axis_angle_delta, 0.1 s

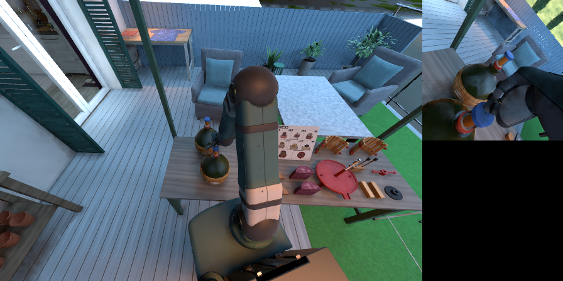R 509 -30 1082, 0 0 -100, 100 -10 0, 0, tips 14 57 114, 21 47 117, 5 48 113. Base. Head -17 52. Camera 12 151 1804, 59 -18 -78, -29 -96 0

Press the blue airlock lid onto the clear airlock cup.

position: 0.0 0.1 1.5; rotation: -0.77 0.39 -0.51 0.1; gripper: 4.3; thumb: 0.1 -3.9 1.1; index: 0.1 3.1 0.9; middle: -0.1 2.9 1.2
base: 0.0 0.0 0.0
head: 0.1 0.0
